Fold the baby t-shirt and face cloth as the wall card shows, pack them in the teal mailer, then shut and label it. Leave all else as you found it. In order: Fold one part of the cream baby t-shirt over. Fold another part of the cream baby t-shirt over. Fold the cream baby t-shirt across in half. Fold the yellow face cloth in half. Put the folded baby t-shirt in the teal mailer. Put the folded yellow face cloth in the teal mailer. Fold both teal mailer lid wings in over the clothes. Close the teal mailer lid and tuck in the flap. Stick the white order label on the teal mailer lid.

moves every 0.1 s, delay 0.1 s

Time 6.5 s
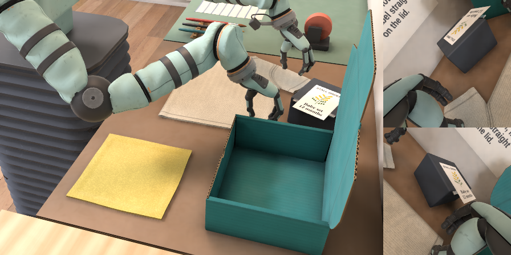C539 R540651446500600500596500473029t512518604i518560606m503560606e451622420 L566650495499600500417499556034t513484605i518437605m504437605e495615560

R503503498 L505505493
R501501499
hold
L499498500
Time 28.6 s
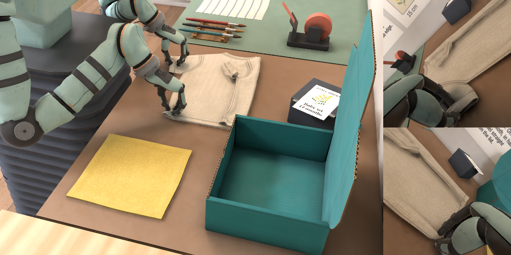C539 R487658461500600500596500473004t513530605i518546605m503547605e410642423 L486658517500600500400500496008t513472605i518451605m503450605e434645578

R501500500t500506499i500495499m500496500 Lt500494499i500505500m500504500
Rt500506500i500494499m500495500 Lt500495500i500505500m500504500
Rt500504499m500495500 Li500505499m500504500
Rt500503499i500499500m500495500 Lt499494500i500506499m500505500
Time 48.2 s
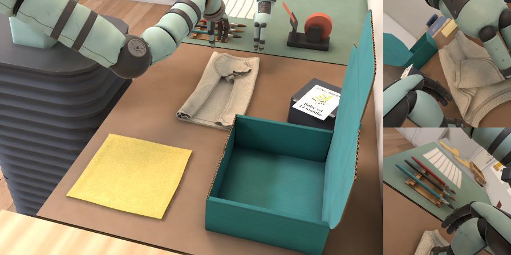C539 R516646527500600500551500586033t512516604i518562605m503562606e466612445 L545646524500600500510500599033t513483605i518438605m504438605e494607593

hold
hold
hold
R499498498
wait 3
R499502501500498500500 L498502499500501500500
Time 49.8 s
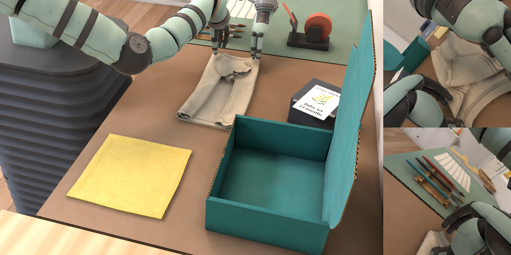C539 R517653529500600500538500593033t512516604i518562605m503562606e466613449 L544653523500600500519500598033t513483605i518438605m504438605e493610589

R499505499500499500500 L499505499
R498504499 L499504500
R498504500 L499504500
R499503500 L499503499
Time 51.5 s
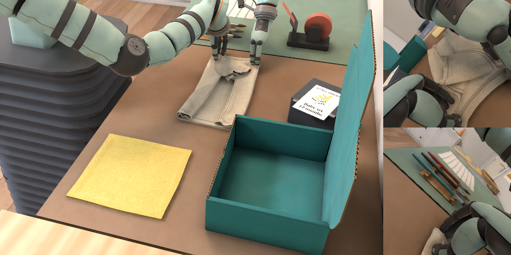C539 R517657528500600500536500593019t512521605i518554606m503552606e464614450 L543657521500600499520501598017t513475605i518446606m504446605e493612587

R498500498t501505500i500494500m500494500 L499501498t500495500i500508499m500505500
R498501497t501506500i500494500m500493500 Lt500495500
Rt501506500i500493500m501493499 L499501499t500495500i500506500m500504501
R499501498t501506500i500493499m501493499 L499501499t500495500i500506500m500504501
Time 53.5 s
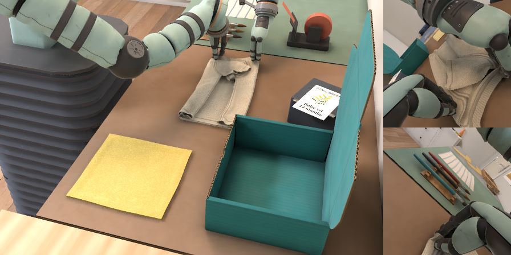C539 R516657527500600500536500593000t512529605i520540605m503542606e464615448 L543655520499600497522503597000t511460604i518455606m503457604e494611587

L499496499499502500500t500519499i500487499m500485500
Rt502522492 Lt500510499
L499499499500501500500
L498498499500502500500
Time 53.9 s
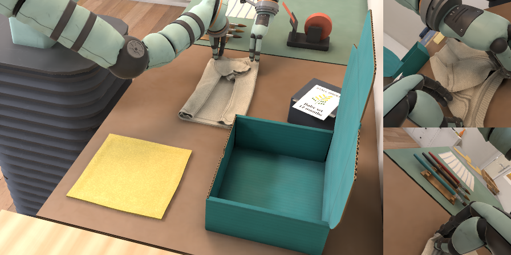C539 R516657527500600500536500593000t512528605i520540605m505541607e464615448 L543653520499600495525505597032t513482604i518438605m503438605e494610587

L498498499
Lt500501500
L499499499499500500500
hold
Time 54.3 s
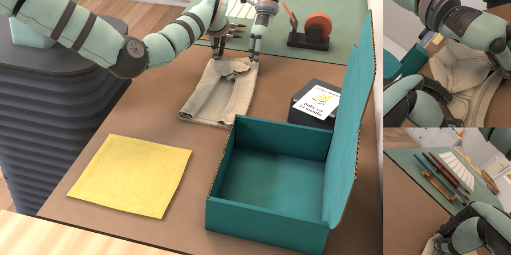C539 R516657527500600500536500593000t512529605i520540605m505541607e464615448 L543653520499600495526505596034t513484604i518438605m503437605e494610587

L498499499500501500500
L498500499
L499501499500500500500
L499503499
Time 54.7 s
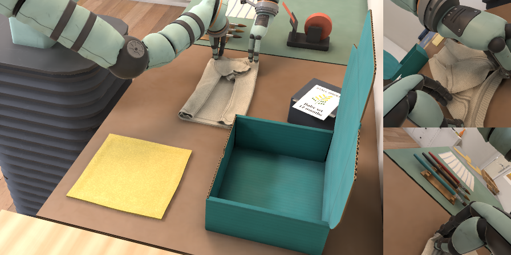C539 R516657527500600500536500593000t512529605i520540605m505541607e464615448 L543653519499600495527505596034t513484604i518438605m503437605e494611586

L499505499
L499506500
L499506500
L499505500
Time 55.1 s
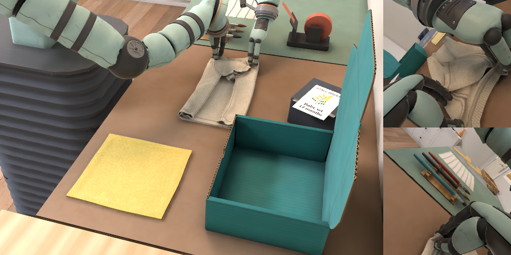C539 R516657527500600500536500593000t512529605i520540605m505541607e464615448 L543656519498600494527506596034t513484604i518438605m503437605e494612586

L499503500
L499501499
hold
hold
hold
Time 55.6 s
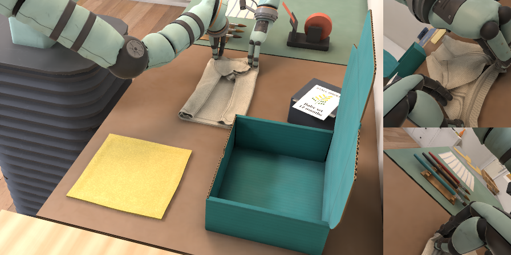C539 R516657527500600500536500593000t512529605i520540605m505541607e464615448 L543658519499600495527506596034t513484604i518438605m503437605e493612585

Lm501500501
hold
L499500500t500496500i500504500m500504500
L499500501m500505500
L499500502t500496500i500504500m500505500
L500500502t500496500i500504500m500505500
L500500503t500496500i500504500m500505500
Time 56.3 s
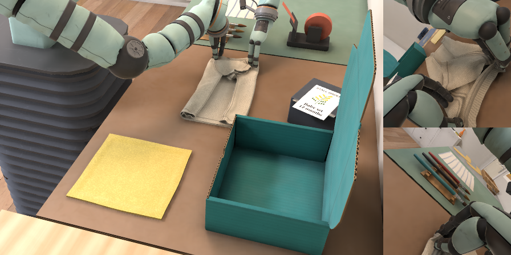C539 R516657527500600500536500593000t512529605i520540605m505541607e464615448 L543658520499600494527506596027t513481604i518441605m504441605e493612585

L500501503t500496500i500505500m500505500
L499501503t500496500i500505500m500506500
L499501504t500496500i500505500m500506500
L500501504t500496500i500505500m500506500
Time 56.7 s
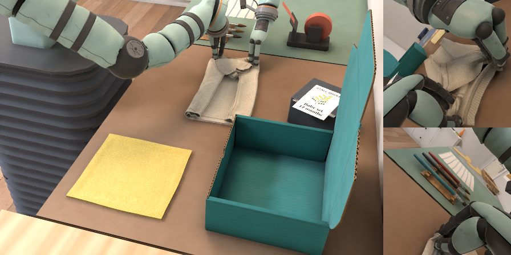C539 R516657527500600500536500593000t512529605i520540605m505542607e464615448 L543658521499600494527506596019t513477604i518446605m503446606e493612586

L500501504t500496500i500506500m500507499
Lt500495500i500506500m500501499
L499502503t500495500i500507500
Lt500494499i500508499
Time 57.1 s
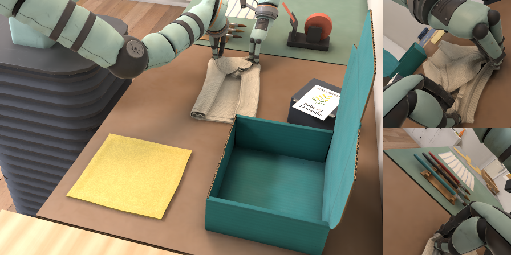C539 R516657527500600500536500593000t512529605i520540605m505541607e464615448 L543658522499600494527506596012t513475605i518450606m503450606e493612587

Lt500494500i499504499
L500502501t500494500
Lt500493500
Lt500492499
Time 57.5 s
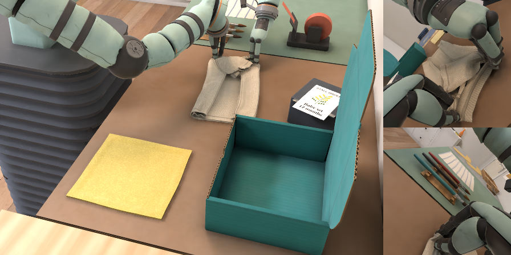C539 R516657527500600500536500593000t512529605i520540605m505542607e464615448 L543658523499600494527506596008t512470605i518451607m503448605e493612587

Li500504499
Lt501490497i500509497m500503499
Lt502484494i499514495m500506498
Lt503479491i498517493m500507497
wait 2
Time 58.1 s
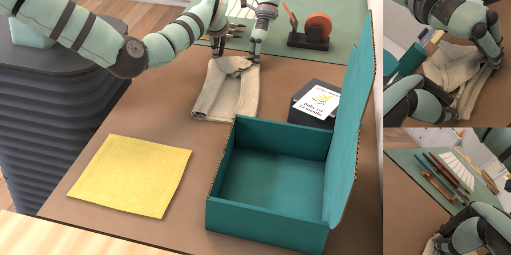C539 R516657527500600500536500593000t512529605i520540605m505542607e464615448 L543658523498600494527506596003t512466605i517452606m503450605e493612587

hold
R500499500 L500499501
R500496502 L500496501
R500494504 L500494501501500500500
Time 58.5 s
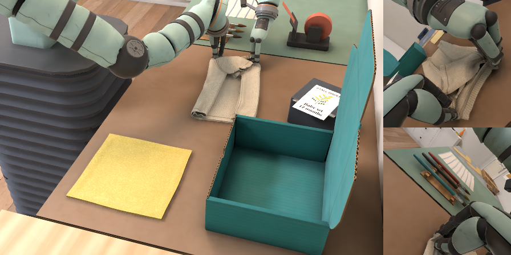C539 R516657528500600500536500593000t512529605i520540605m505542607e464614448 L543657523498600494527506596002t511466605i514453606m503450604e493612587

R500492505500499500500 L500491502
R499491505 L499491502501500499500t504481492
R499492506 L499492502m501504499
R500493507500499500500 L500493503501500500500
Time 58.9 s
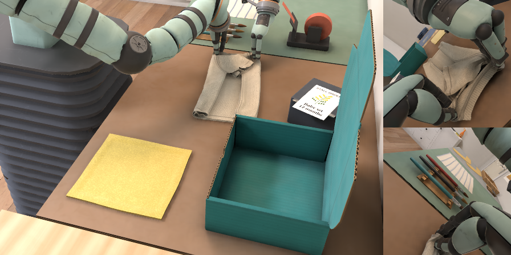C539 R517654530500600500536500593000t512529605i520540605m505541607e465613450 L544655524499600496527504596002t511466605i514453606m503451604e493610588

R501494507e506491506 L500493504501500500500
R501494508e507490505 L500494505501500500500
R501494509e506490507 L501494505501500499500
R501495510500499500500e505489509 L501495505501500499500
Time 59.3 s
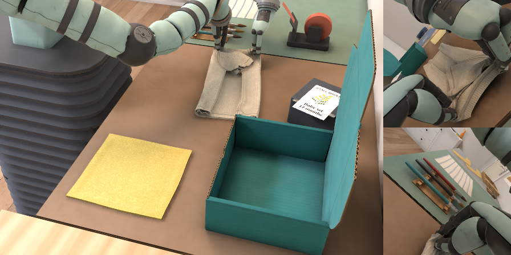C539 R518652534500600500535500594000t512529605i520540605m505541607e468609452 L544652526499600497527503596002t510466605i514453606m504451604e494609590

R501495510e505489510 L501495506502500500500
R501495509e505490509 L500495506
R501495508e504491508 L500496505
R501496506e503492507 L500497504
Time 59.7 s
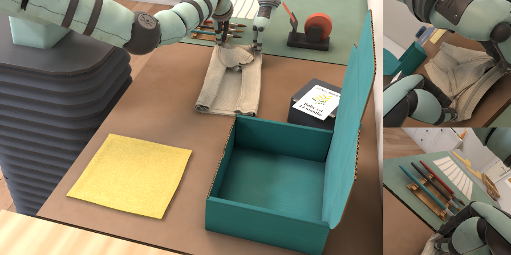C539 R519651538499600500534500594000t512529605i520540605m505541607e470605456 L545651529499600499527501596002t510466605i514453606m504451604e494607591

R501497504e503493505 L500497503501500499500
R499497502e502495503
hold
R499498500
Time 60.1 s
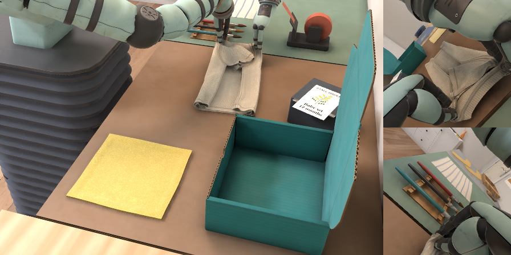C539 R519650540500600500534500594000t512529605i520540605m505541607e471602458 L546650530500600500527500596002t510466605i514453606m504451604e494607592

hold
L499498500
hold
hold
R497493495501499499500 L498494496
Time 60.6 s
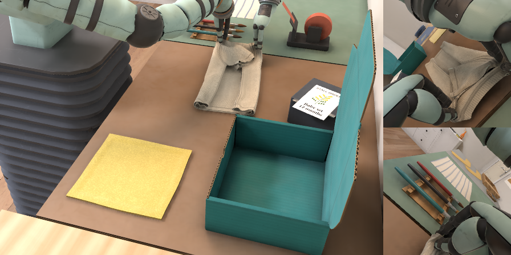C539 R520650540499600500534500594000t512529605i520540605m505541607e471602458 L546650530500600500527500596002t510466605i514453606m504451604e494607592

R496488491e504495486 L497489493501499500500
R496486488501500500500e506489483 L496486490
R496484487502500500500e505490482 L496485489501499500500
R496482486502499500500 L496484489502498499500
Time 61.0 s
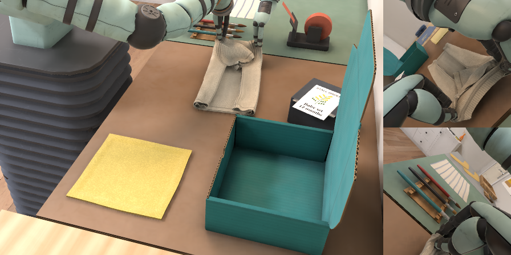C539 R519646537500600502533498594000t512529605i520540605m505541607e473600453 L545646527500600501526499597002t510466605i514453606m504451604e495605592

R495482485502499500500 L496484488502498499500
R495483485502499499500 L496484487502499499500
R495485484502499499500 L496485486502499499500e506497491
R494487482503499500500 L495487484502499499500
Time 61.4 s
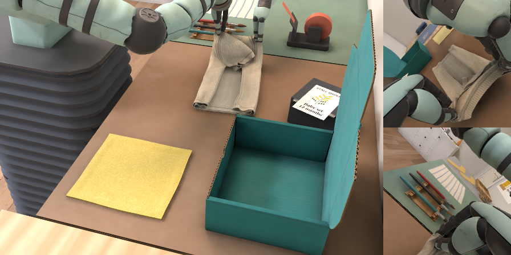C539 R517638530502600505532495595000t512529605i520540605m505541607e474597444 L544640522502600504524495597002t510466605i514453606m504451604e497602590

R494488480503499500500 L495488483503499499500
R494487478504499499500e492508478 L494488481504500499500
R493488477505499498500 L493489480505500499500
R493489476506499498500 L494490479506499498500
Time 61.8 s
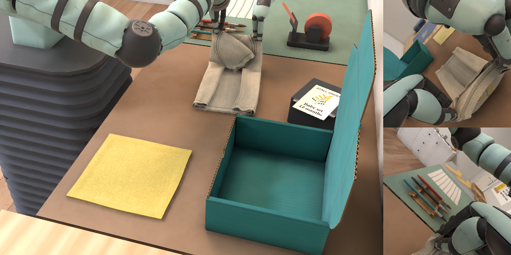C539 R515633522503599511531489595000t512529605i520540605m505541607e472599433 L542635514503600510523490597002t510466605i514453606m504451604e500600586

R493490476506498499500 L494491478506499498500
R493493476506498499500 L493493478506500498500
R493496477506499498500 L494496479506500498500
R493499477507499498500 L494498479506499497500
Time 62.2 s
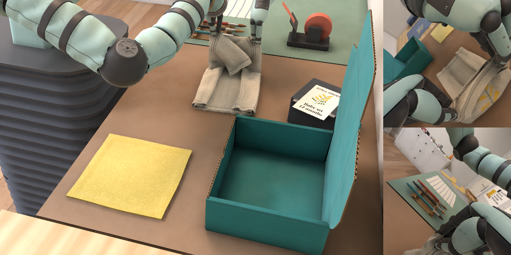C539 R513630511506598520528479594000t512529605i520540605m505541607e467602422 L540633505505598519522480596002t511466605i514453606m504451604e504597578

R493502477507499498500 L494500480507499497500
R494504478507499498500 L494503480507500498500
R494506478507498498500 L494505479507499498500
R494508478506498498500m499491495 L495506480507499497500
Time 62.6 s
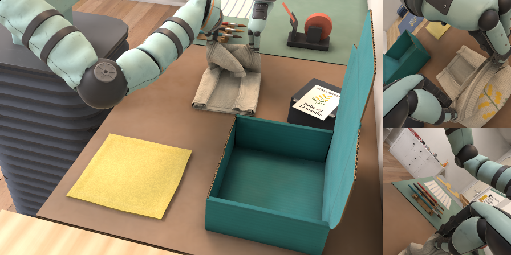C539 R511632502509595531526468591000t512529605i520540605m505541607e458608412 L538634496508595530520469593002t511466605i514453606m504451604e507594569

R494509479506499498500 L495507481506500497500
R494510481506499498500t503522492i496487494 L495507483505500497500
R495510483506499498500 L495507484505499498500
R496510485505499498500 L495508486505500498500
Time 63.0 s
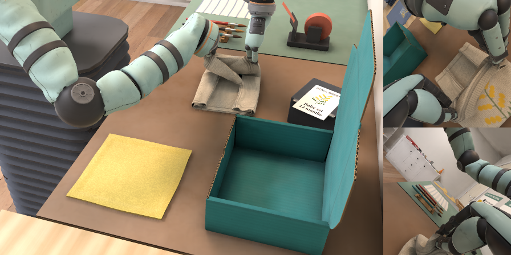C539 R509636493511591540523459588000t512530605i519541605m502539606e449614406 L537638488511592539518460590002t511466605i514453606m504451604e507593558

R496511486504500499500 L496509487504500498500
R496512487503500499500 L496511488503500499500
R496513487503499499500 L496511488503500499500
R496514488503499499500 L496511488503500498500
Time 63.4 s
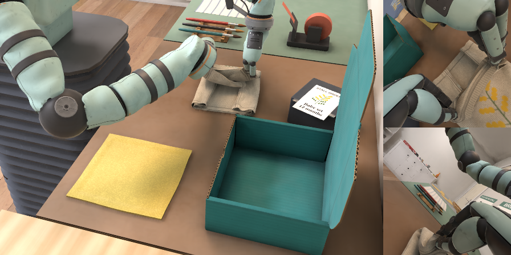C539 R508642486513588545521453586000t511530605i519541605m502539606e441618404 L535643482512589545517454587002t511466605i514453606m504451604e506594549

R496514489503500499500 L496512489503500498500
R496513490503500499500 L497511491503500499500
R497512491503500499500 L497510493502500499500
R498509493502500499500 L497507494502500499500
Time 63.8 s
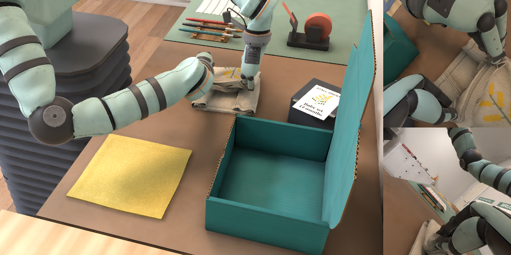C539 R507648481514586550520448583000t511530605i519541605m502539606e435623404 L535648478513586549516449585001t511466605i514453606m504451604e504595541

R498506495501500499500 L498505495
R498502498 L499502498
R499500500 L499499501500500499500
L499498502
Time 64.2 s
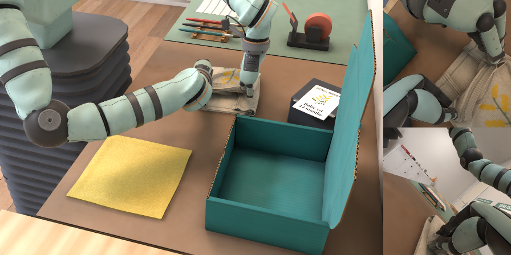C539 R506651479515584552520446582000t511530605i519541605m502539606e433625405 L534651476514585551516448584001t511466605i514453606m504451604e502595538

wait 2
R499499501
R499499502
hold
R500499502
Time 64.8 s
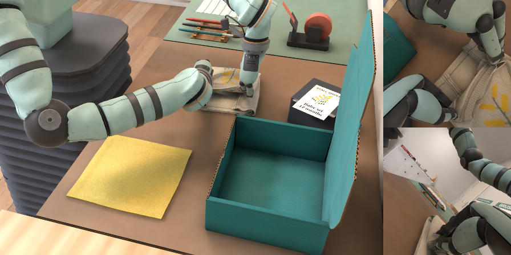C539 R506651479514585551520447582000t511530605i519541605m502539606e433625405 L534651476514585551516448584001t511466605i514453606m504451604e502595538

hold
hold
hold
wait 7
R498498499501500500500 L499498499502500499500
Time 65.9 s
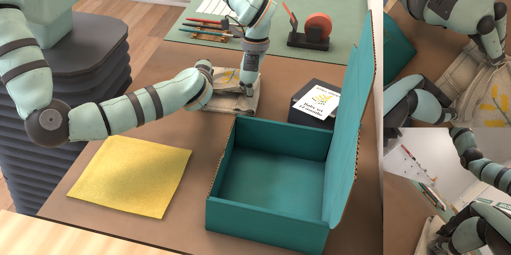C539 R507651479514585551520447582000t511530605i519541605m502539606e433625405 L534651476514585551516448584001t511466605i514453606m504451604e502595538

R498498497502500499500 L498498497505500499500
R498499495504500499500 L498499495506500498500
R498499495505500499500 L497499493507500498500
R498498494505500498500 L497498493508501498500
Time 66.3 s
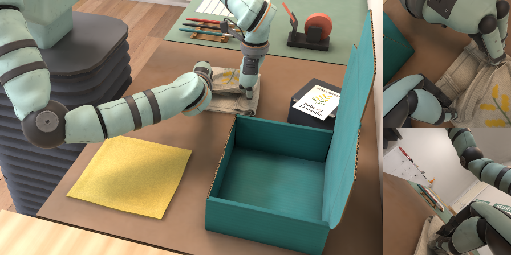C539 R506651478515582555519443580000t511530605i519541605m502539606e431626405 L534651474515581557515441580001t511466605i514453606m504451604e501594533

R497498494505500498500 L497498493508501497500
R497498494505500498500 L497498493508500497500
R497499495504500499500 L497498494507500497500
R498498495504500499500 L497499494507500497500
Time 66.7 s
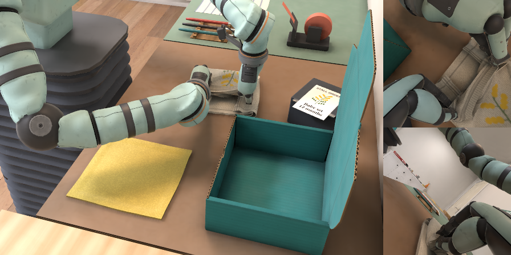C539 R506651475517577561518436575000t511530605i519541605m502539606e428628406 L533651471518573566513431571001t511466605i514453606m504452604e496590521

R498498496504499499500 L497498495506500497500
R498498497503500499500 L497497498504500498500
R499499498502500499500 Le483492480
hold
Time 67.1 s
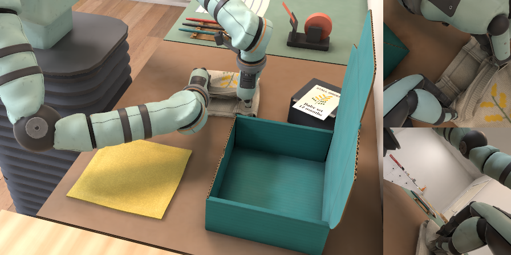C539 R505650473518573565517432572000t511530605i519541605m502539605e427629407 L533650468520566572511425566001t511466605i514453606m504452604e487587509

hold
R499498501500500500500
hold
hold
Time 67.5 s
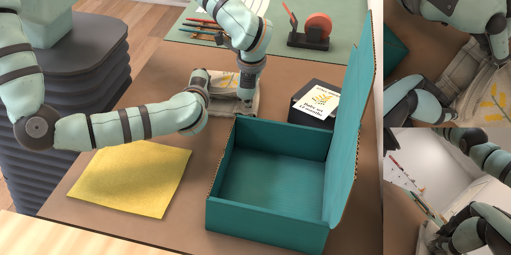C539 R505650472518573566516432571000t511530605i519541605m502539605e426629407 L533650468520567572511426566001t511466605i514453606m504452604e485585507

hold
hold
R499498501499500500500t503519493i498489495m502496497 L499497502499500500500t503483493i503513495m500502499e506502506
R499497500498500500500t502508497i499500499m501504499 L499496501497500501500t502495497i503504498m500497500e514504514
R499496499497500501500t502495499i501513501m501516500 L499495501496500501500t501509500i503492500m500492501e516503517
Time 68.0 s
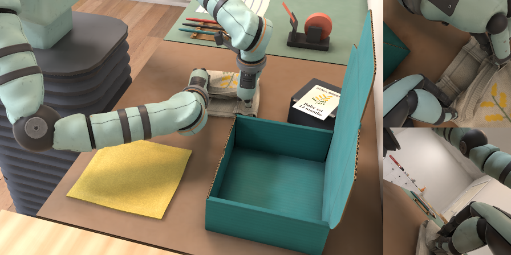C539 R505650472518573566516432571000t511530605i517541605m502539606e426629407 L533650468520567572511426566001t511466605i515453606m504451604e486586508

R499496499496500501500t503489500i502515501m501517500 L498495501495500501500t500513500i500488500m500491501e514501516
R499498499494500502500t502487500i501517500m501516500 L498497501493500502500t500515500i500488500m500492501
R498498500493500502500t501492500i500509499m500508500 L498498501491500503500t500509500i500493500m500496500
R499498500491500502500t500497500i500503499m500503500 L498498501489500504500t500503500i500498500m500499500
